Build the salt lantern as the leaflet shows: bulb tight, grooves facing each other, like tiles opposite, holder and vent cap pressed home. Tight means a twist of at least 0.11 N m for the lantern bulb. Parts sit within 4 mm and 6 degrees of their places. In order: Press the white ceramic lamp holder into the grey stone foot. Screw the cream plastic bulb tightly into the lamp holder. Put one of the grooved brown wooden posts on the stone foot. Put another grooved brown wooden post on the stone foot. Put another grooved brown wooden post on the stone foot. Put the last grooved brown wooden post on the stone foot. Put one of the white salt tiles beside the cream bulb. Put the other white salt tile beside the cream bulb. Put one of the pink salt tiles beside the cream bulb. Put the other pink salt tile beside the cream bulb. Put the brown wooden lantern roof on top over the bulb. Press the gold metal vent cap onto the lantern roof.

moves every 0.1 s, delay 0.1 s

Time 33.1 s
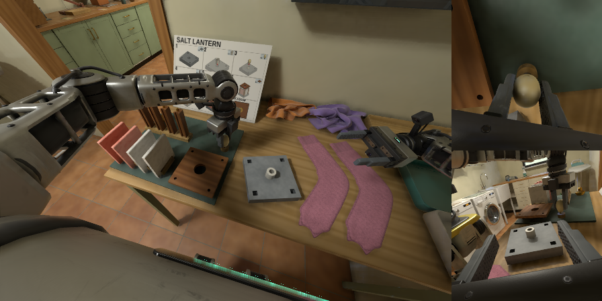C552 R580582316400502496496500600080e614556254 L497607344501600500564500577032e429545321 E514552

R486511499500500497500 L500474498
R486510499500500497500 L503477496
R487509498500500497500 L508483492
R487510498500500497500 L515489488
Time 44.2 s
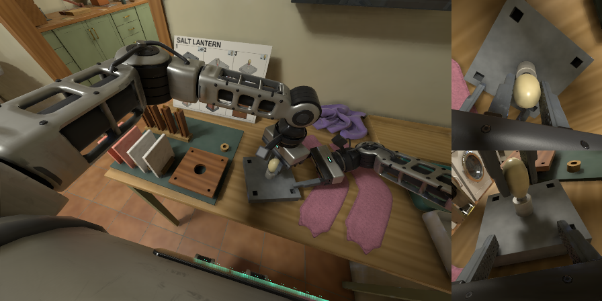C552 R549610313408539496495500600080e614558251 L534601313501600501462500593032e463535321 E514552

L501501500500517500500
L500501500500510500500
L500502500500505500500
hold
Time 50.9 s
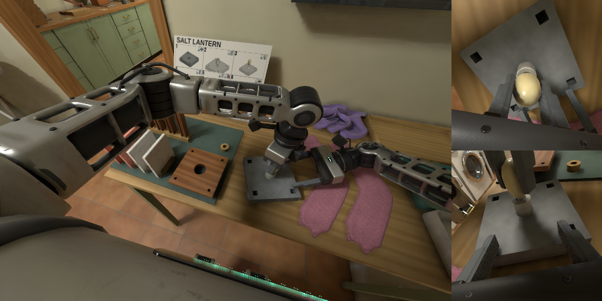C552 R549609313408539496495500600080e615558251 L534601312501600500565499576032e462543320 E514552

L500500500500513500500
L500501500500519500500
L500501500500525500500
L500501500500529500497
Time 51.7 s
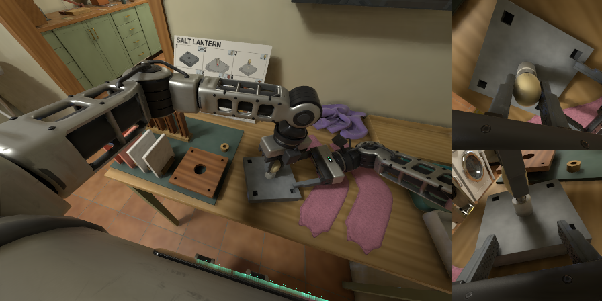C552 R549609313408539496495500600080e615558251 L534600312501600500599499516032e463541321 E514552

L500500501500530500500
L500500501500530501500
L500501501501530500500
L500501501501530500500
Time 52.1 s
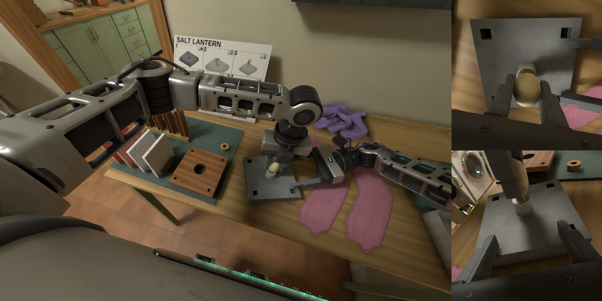C552 R549609313408539496495500600080e615558251 L534600312501600499597499475032e463541321 E514552

L500501501500531501500e502495500
L500501501500531501500
L500501501501530500500
L500501501501530500500
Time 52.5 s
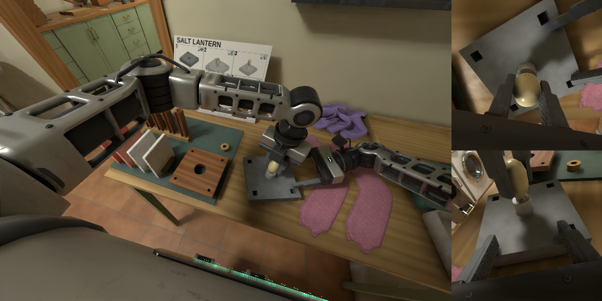C552 R549610313408539496495500600080e615558251 L534601312500600499571499430032e463540321 E514552

L500501501500530500500
L500501500500530500500
L500501500500530500500e502496500
L500501500500531500500
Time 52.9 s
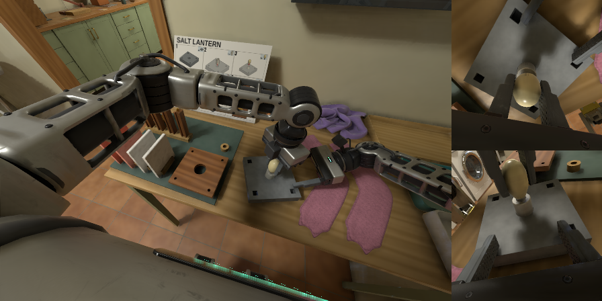C552 R549610313408539496495500600080e614558251 L534601312500600499532499405032e463539321 E514552

L500500500501531500500
L500500500501530501500
L500500501500527501500
L500500501500522500500
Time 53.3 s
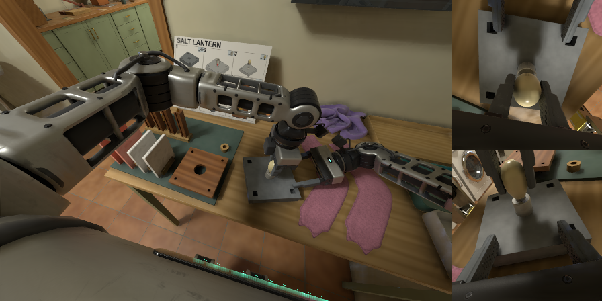C552 R549610313408539496495500600080e614558251 L534601312499600500486499401032e463538321 E514552

L500500500500515500500
L500500500500509500500
L500500500500505500500
hold
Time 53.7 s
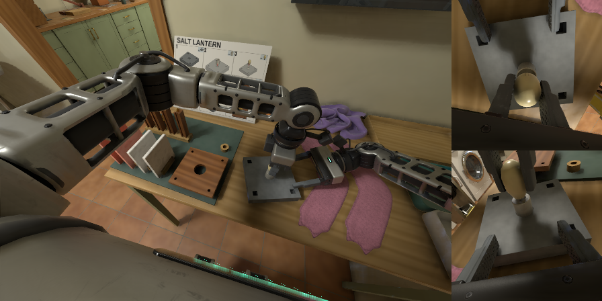C552 R549610313408539496495500600080e614558251 L534601312500600499466499406032e463538321 E514552

hold
L501500500500502500500
L501501500500506500500
L501501500500512500500
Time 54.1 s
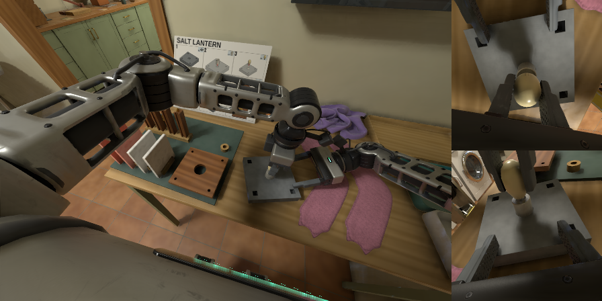C552 R549610313408539496495500600080e614558251 L534601312500600500463499407032e463538321 E514552

L500501500500518500500e502497500
L500501501500523500500
L500501501500526500500
L500501501500526500500
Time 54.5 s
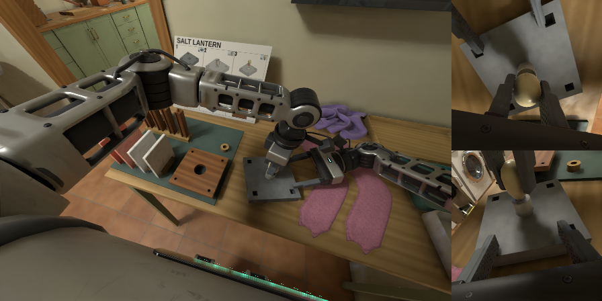C552 R549610313408539496495500600080e614558251 L534602312499600500441499419032e463538321 E514552

L501501501500526500500
L500501501500527500500
L500501500500527500500
L500501501500527500500e501497500
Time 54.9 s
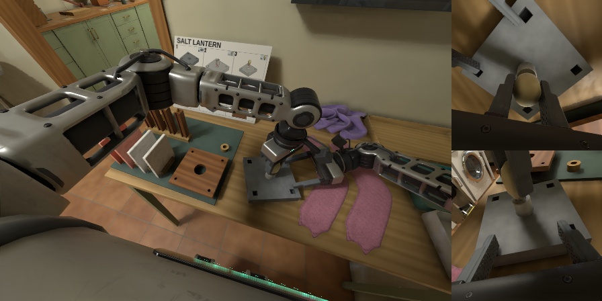C552 R549610313408539496495500600080e614558251 L534602312499600500414499449032e463538321 E514552

L500501501500527500500
L500501501500526500500
L500502501500526500500
L500502501500527500500
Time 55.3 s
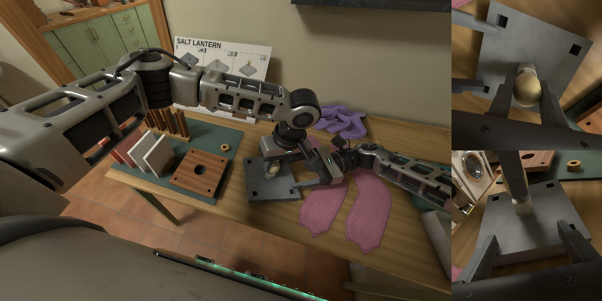C552 R549610313408539496495500600080e614559251 L534602312499600500400499493032e463537321 E514552

L500502501500527500500
L500502500500527500500
L500502500500527500500e499495501
L500502500500527500500
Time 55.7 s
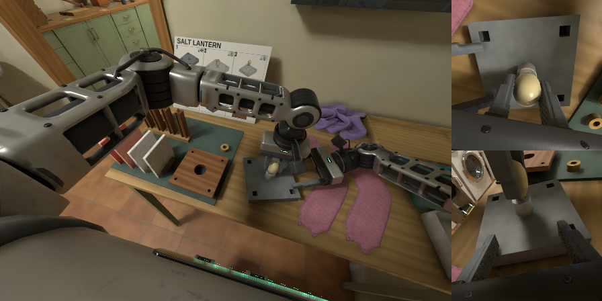C552 R549610313408539496495500600080e615559251 L534602313499600500406499534032e463536321 E514552

L500502500500527500500
L500502501500527500500
L500502501500526500500
L500501501500526500500
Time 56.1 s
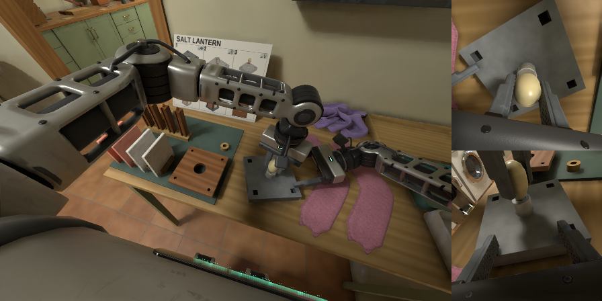C552 R549609313408539496495500600080e615558251 L534600313500600501425499566032e464534321 E514552

L500501501500527500500
L500502501500527500500
L500502500500526500500e499497500
L500502500500524500500
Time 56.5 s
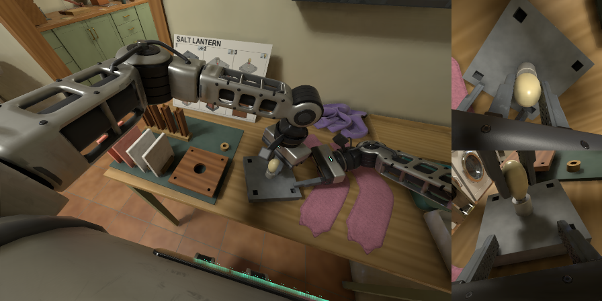C552 R549609313408539496495500600080e615558251 L534600313500600501457499590032e464535321 E514552

L500502500500520500500
L500502501500514500500
L500502501500509500500
hold
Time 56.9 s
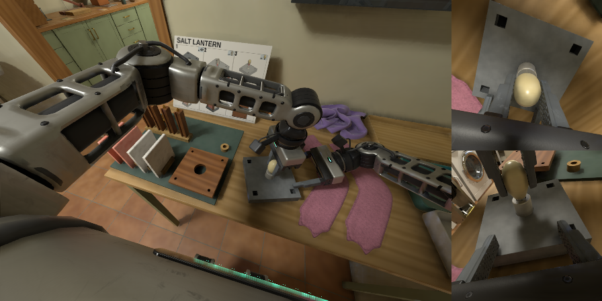C552 R549610313408539496495500600080e614558251 L534601312500600501486499599032e464535321 E514552

hold
L501501501500500500516
hold
L501500500
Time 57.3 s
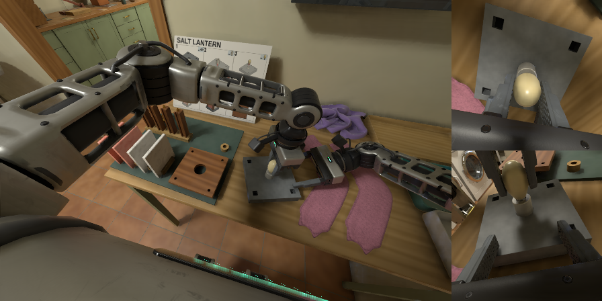C552 R549610313408539496495500600080e614558251 L534602313500600501490499600046e464535321 E514552

hold
hold
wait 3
L500500501500495500500
L500501500500488500500
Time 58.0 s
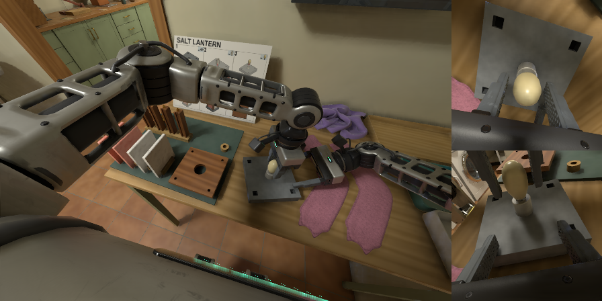C552 R549610313408539496495500600080e614558251 L535601312500600501489499599048e464535321 E514552

L500501500500478500500
L500500500500468500500
L500500501500460500500e500500500
L500500501500455500500
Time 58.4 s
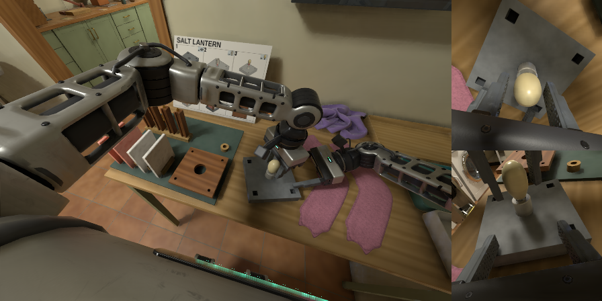C552 R549610313408539496495500600080e614558251 L534601312500600501458499591048e464535321 E514552

L500500500500453500500
L500500500500452500500e500501500
L500500501500452500500
L500500501500453500500
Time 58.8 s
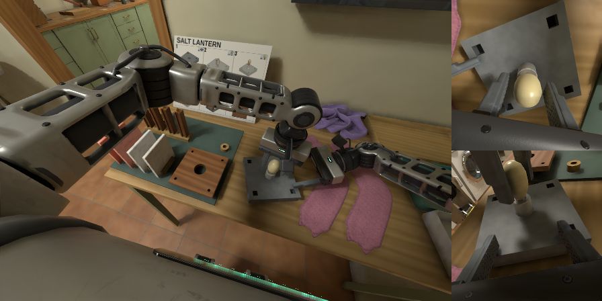C552 R549610313408539496495500600080e614558251 L534601312499600501409499542048e464536321 E514552

L500500501500453500500e500501500
L500500500500452500500
L500501500500452500500
L500501500500453500500e500500500
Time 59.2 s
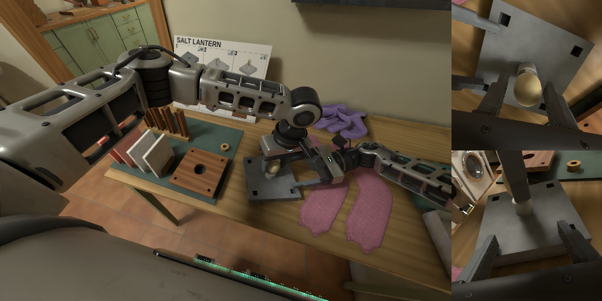C552 R549609313408539496495500600080e615558251 L534601312499600500408499462048e463537321 E514552

L501500500500453500500
L501499500500453500500
L500500500500452500500
L500501501500452500500e499502500
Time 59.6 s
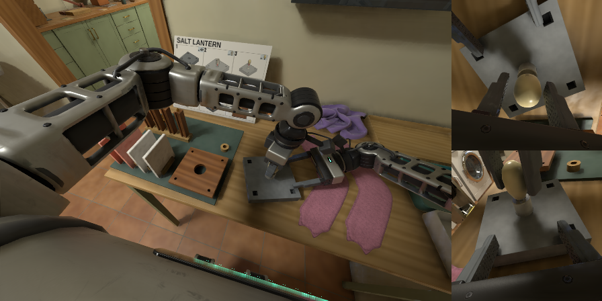C552 R549610313408539496495500600080e614558251 L534601312499600500448500415048e463537321 E514552

L500501501500453500500
L500500500500453500500
L500500500500452500500e499502500
L501501500500452500500
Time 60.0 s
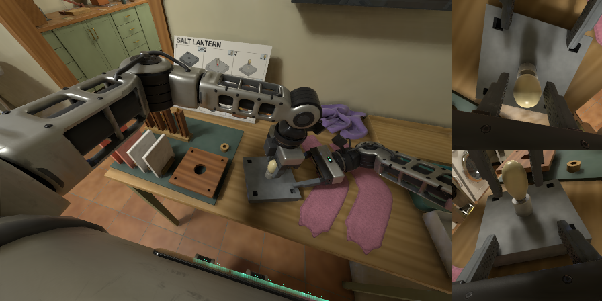C552 R549610313408539496495500600080e614558251 L534601312500600500527500404048e463539321 E514552

L501501500500453500500
L500500500499453500500e499502500
L500500500500452500500
L500500501500452500500
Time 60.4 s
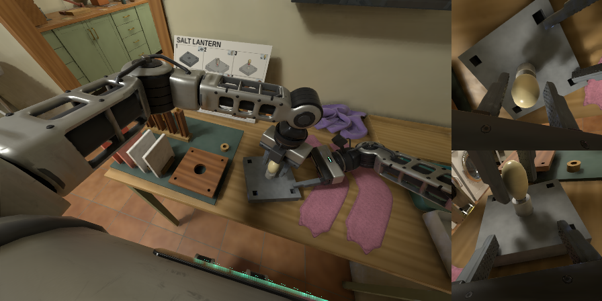C552 R549609313408539496495500600080e615558251 L534601312500600499579499439048e463540321 E514552

L501500500500453500500
L500500501500453500500e499501500
L500500500500452500500
L500500500500453500500
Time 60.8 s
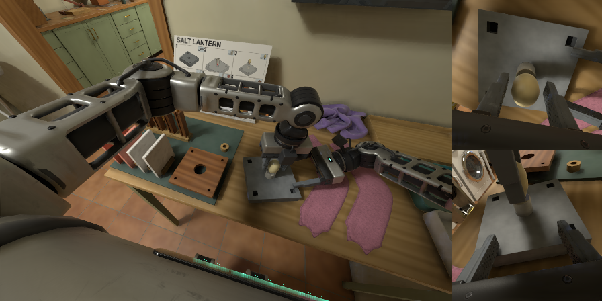C552 R549609313408539496495500600080e615558251 L534601312500600500599500517048e463541321 E514552

L500501500500458500500
L500501501500464500500
L500500501500474500500
L500500500500484500500
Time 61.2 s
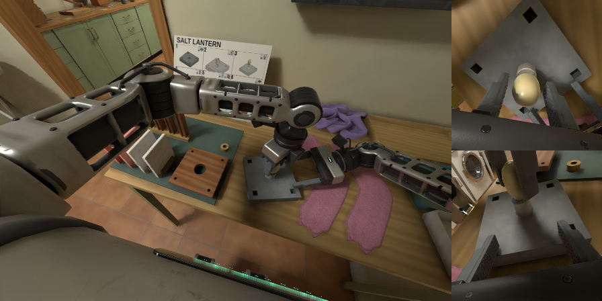C552 R549609313408539496495500600080e615558251 L534601312501600500575500566048e463543320 E514552

L500500500500493500500
hold
hold
L501501500500500500497
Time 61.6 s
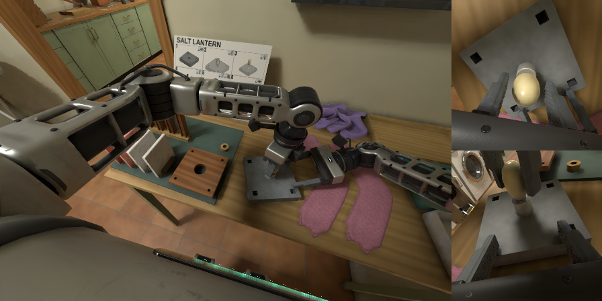C552 R549609313408539496495500600080e615558251 L534601312501600500564500577048e462544320 E514552

hold
L500500500500500500497
hold
L500500501500500500497
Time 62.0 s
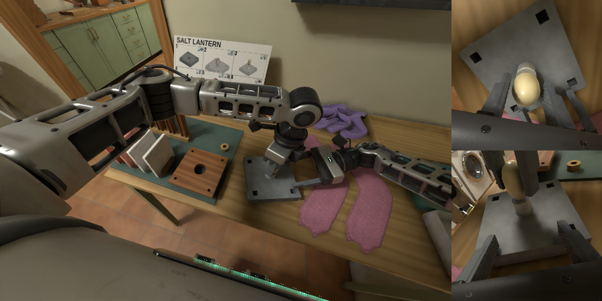C552 R549609313408539496495500600080e615558251 L535601312501600500564500577042e463544320 E514552

hold
L500500500500500500497
hold
L500501501500500500497
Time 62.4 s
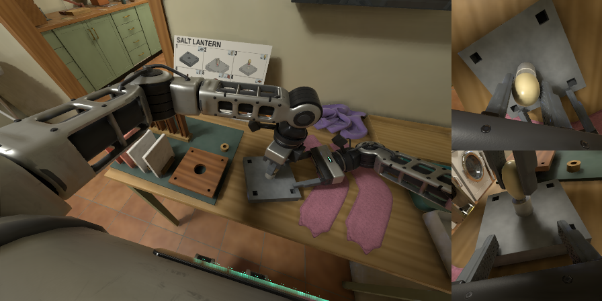C552 R549609313408539496495500600080e615558251 L534601312501600500564499577036e462544320 E514552

hold
L501501501500500500497
hold
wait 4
L501501500500503500500
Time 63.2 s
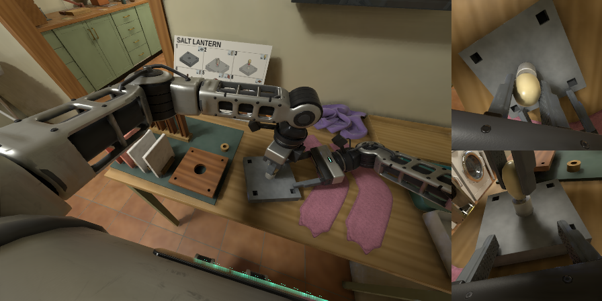C552 R549609313408539496495500600080e615558251 L534601312501600500564500577032e463544320 E514552

L501501500500507500500e499495501
L501501500500512500500
L500500500500517500500
L500501500500522500500
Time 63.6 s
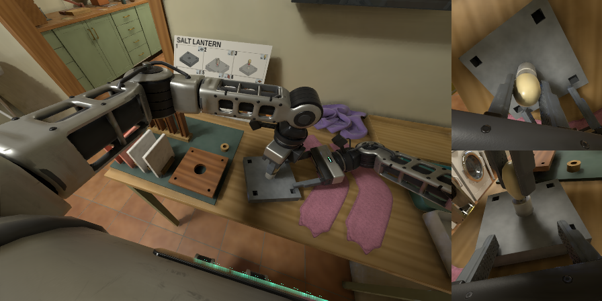C552 R549609313408539496495500600080e615558251 L535601312500600500572500570032e463543321 E514552

L500501500500526500500
L500501500500527500500
L500501500500526500500
L500501500500526500500
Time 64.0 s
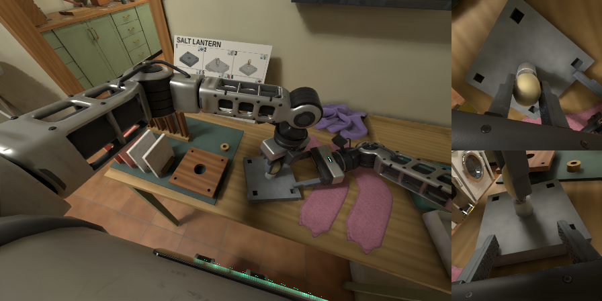C552 R549609313408539496495500600080e615558251 L534601312501600500594499534032e463542321 E514552

L500501501500526500500
L500501501499527500500
L500501500500527500500e499494501
L500501501500526500500
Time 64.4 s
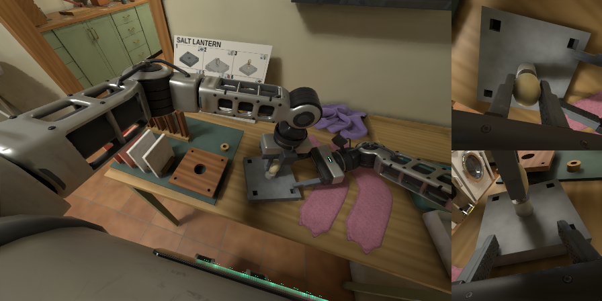C552 R549609313408539496495500600080e615558251 L534601312501600499600499499032e463542321 E514552

L500501501500526500500
L500501501500526500500
L500501501500526500500
L500501501500526501500
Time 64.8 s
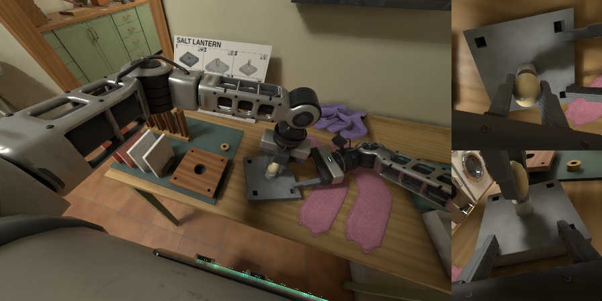C552 R549610313408539496495500600080e615558251 L534601312501600499589499455032e462540321 E514552

L500502501500527500500
L500502501500527500500
L500502501500526500500
L500502500500526500500e502497500
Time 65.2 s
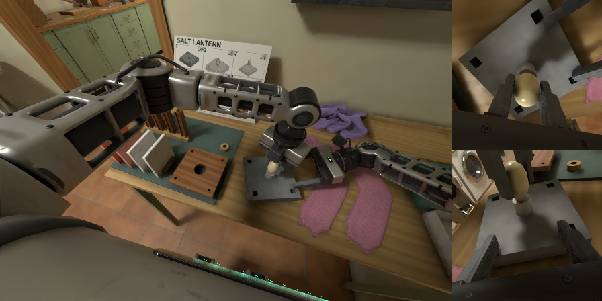C552 R549610313408539496495500600080e615558251 L534601312500600499567499426032e463540321 E514552

L500501500501526500500
L500502501501527500500
L500502501500526500500
L500502501500523501500
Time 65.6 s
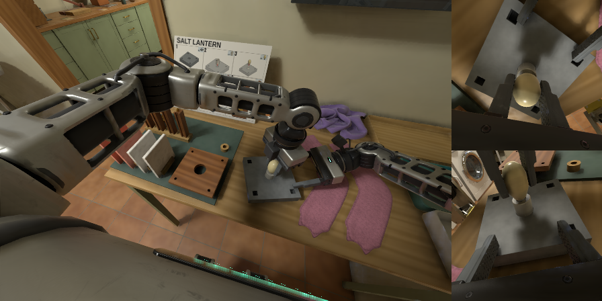C552 R549610313408539496495500600080e614558251 L534602312500600500532500405032e463539321 E514552

L500502501500520501500
L500502501500514500500
L500501501500508500500
hold
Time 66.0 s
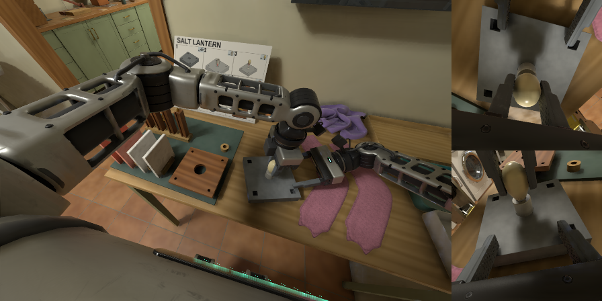C552 R549610313408539496495500600080e614558251 L534602312500600499502499400032e463539321 E514552

L500501501500501500500
hold
hold
L500501501500502500500
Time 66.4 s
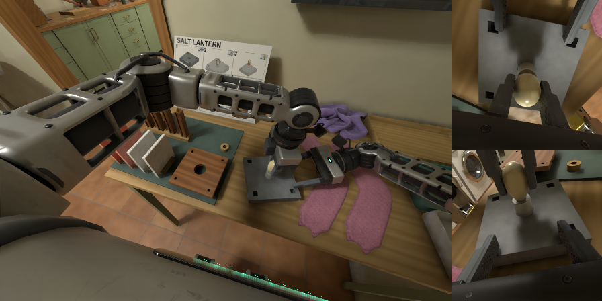C552 R549610313408539496495500600080e614558251 L534602312500600499499499400032e463539321 E514552

L500501501500506500500
L500501501500511500500
L500501501500516500500e502497500
L500501501501521500500
